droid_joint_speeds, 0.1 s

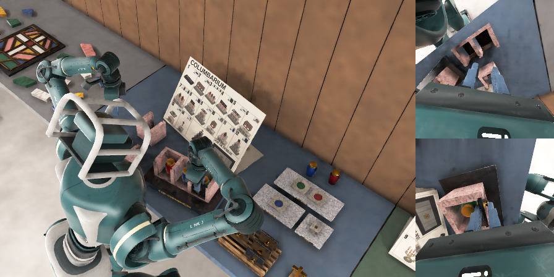R joints 127 30 -108 121 -61 77 -33, 334 -78 103, 0 0 -100, -90 -43 0, 15. L joints 170 78 -119 132 -44 115 32, 216 304 221, 0 0 -100, 49 87 0, 31. Torso joints 255. Base. Camera -144 -752 1308, 39 53 -75, 83 -56 4

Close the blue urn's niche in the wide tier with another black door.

[0.08, 0.02, 0.10, -0.07, 0.13, 0.14, -0.05, 0.86, 0.00, 0.00, 0.00, 0.00, 0.00, 0.00, 0.00, 0.72, 0.000, 0.000, 0.000, 0.00]
